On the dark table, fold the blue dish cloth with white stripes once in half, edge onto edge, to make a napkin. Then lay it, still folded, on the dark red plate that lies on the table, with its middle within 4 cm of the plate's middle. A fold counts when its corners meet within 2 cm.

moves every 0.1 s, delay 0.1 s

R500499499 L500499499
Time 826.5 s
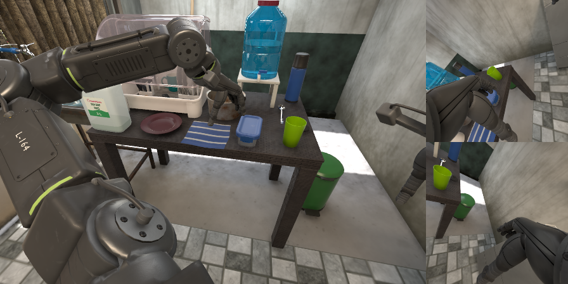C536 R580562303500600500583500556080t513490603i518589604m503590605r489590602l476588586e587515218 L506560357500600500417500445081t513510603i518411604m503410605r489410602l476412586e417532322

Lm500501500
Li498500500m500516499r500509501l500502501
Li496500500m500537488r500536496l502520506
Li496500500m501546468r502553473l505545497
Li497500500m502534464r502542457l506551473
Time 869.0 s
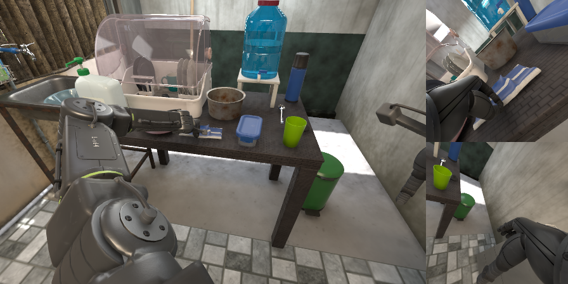C536 R580562303500600500583500556080t513490603i518589604m503590605r489590602l476588586e587515217 L480621424504597524482524405000t513464603i515457605m506463554r492466549l482467544e430553337

L499500466
L499501472i501509496r500499499l500499499
L499501481t502492497i501508497r500499499
L499501488t501499500i500501500r500499499
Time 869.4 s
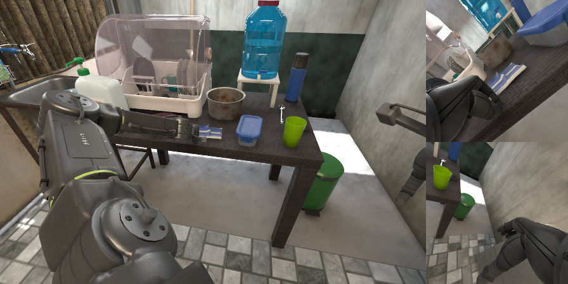C536 R580562303500600500583500556080t513490603i518589604m503590605r489590602l476588586e587515218 L480621412505597524482525405000t512464603i515457605m506462553r492465547l482466543e425548333

Lt501499499m500500502r500500501l500500501
L499499497i500502499m500501503r500500502l500501502
Lt500498499m500501503r500501503l500501502
Ll501501502
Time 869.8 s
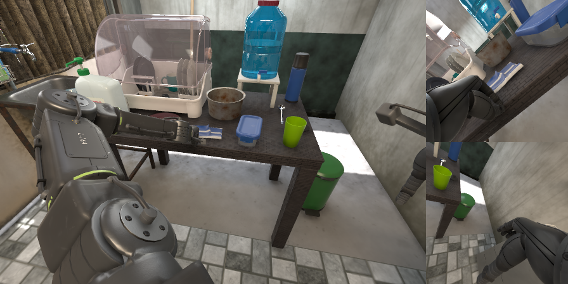C536 R580562303500600500583500556080t513490603i518589604m503590605r489590602l476588586e587515218 L479622410505597524482524405000t513465603i515456605m506463555r492465549l482466544e424547333

Lm500500501
Lt500505501i499495501m500500506r500501505l500501505
L497492501499500500500t500506501i499494501r500501505
L494484503497500501500t500504501i499496501l500500503
L487479508495500501500t500505501i499496500
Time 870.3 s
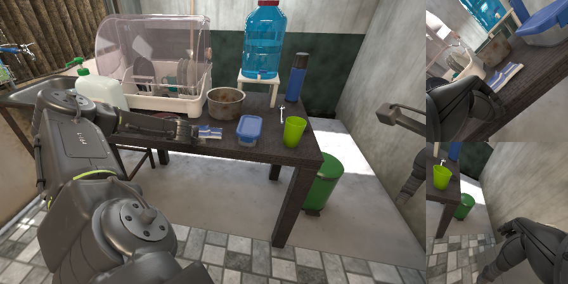C536 R580562303500600500583500556080t513490603i518589604m503590605r489590602l476588586e587515218 L479621410505597523482524405000t512470604i514451606m506463561r492466554l482467549e424547332

L481481512494500501500t500501500i499500499r500500501
L476485516494500501500t500506500i499495500
L474487518495500501500t501500500i500499500
L473488518495500501500t500505500i499494500
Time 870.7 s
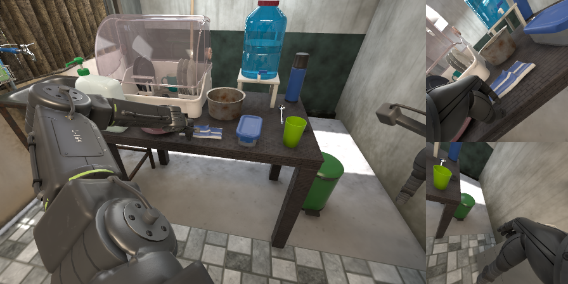C536 R580562303500600500583500556080t513490603i518589604m503590605r489590602l476588586e587515218 L473615414503599517481517403006t512474605i513448605m506463562r492466556l482467550e424544331

L473488518495500501500t500501500i500498500
L473488518494500501500t500506500i500494500
L474488518494500501500t500507500i500493500
L480490514
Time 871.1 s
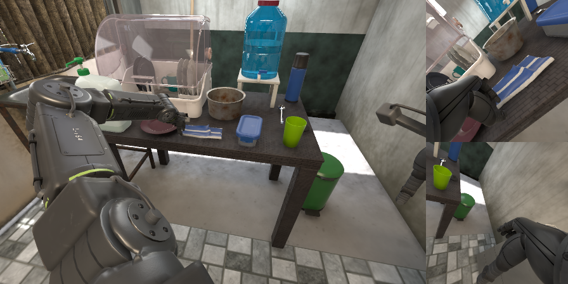C536 R580562303500600500583500556080t513490603i518589604m503590605r489590602l476588586e587515218 L465613420502599511481511402010t512476605i513445605m506463562r492466556l482467550e424543332

L488494508
hold
L498498499500500501500
hold
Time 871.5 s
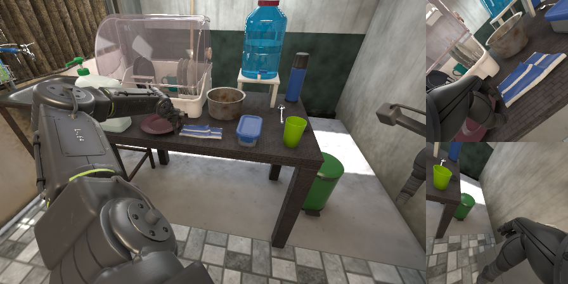C536 R580562303500600500583500556080t513490603i518589604m503590605r489590602l476588586e587515217 L460610423502600507481507402019t512482605i513439605m506463562r492466556l482467550e425544332

hold
L500499499
L502502500499500500500t500503500i500497500
L507512503495500501500t500504500i500496500
L511521506491500502500
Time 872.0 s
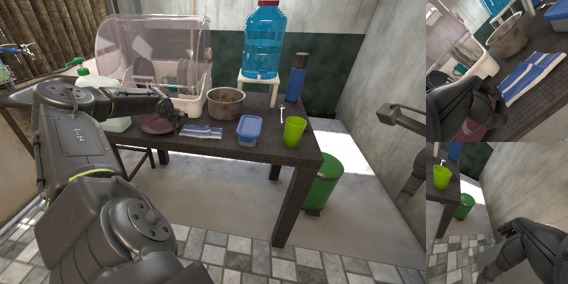C536 R580562303500600500583500556080t513490603i518589604m503590605r489590602l476588586e587515218 L460611423501600507481507402020t512483605i513438605m506463562r492466556l482467550e425544333

L513526508489500502500
L512525507490500502500
L507520504
L504513499
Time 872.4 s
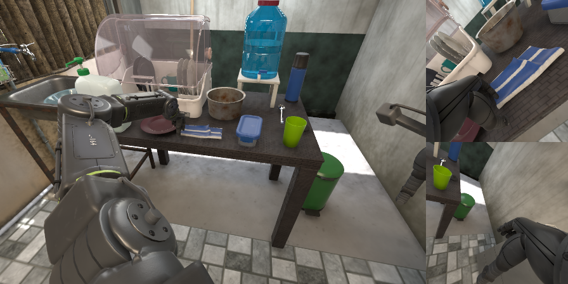C536 R580562303500600500583500556080t513490603i518589604m503590605r489590602l476588586e587515217 L464618426499600496481496402025t512486605i513435605m506463562r492466556l482467550e431553337

L500507494
L498503490
L497501487501500500500
L496501484502500499500
